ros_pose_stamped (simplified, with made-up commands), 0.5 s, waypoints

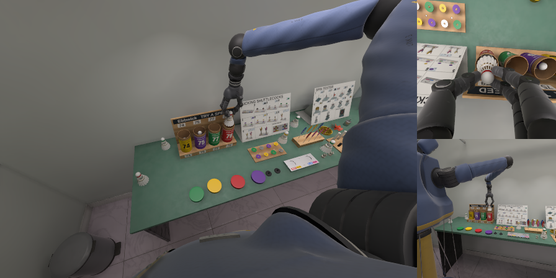R 753 -368 280, 0 0 -100, 0 100 0, 19, tips 0 -22 177, 15 20 178, -15 19 178. Base. Camera 132 -31 815, 63 -20 -75, -30 -95 0
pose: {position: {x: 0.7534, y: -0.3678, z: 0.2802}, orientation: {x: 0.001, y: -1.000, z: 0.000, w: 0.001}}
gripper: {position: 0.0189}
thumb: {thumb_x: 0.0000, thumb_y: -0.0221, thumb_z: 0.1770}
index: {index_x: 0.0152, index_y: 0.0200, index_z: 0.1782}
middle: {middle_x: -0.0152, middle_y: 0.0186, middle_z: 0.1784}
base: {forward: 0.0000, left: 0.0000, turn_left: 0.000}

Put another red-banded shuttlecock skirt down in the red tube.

pose: {position: {x: 0.7546, y: -0.3682, z: 0.2530}, orientation: {x: 0.001, y: -1.000, z: 0.000, w: 0.000}}
gripper: {position: 0.0043}
thumb: {thumb_x: 0.0000, thumb_y: -0.0187, thumb_z: 0.1760}
index: {index_x: 0.0152, index_y: 0.0188, index_z: 0.1780}
middle: {middle_x: -0.0152, middle_y: 0.0155, middle_z: 0.1776}
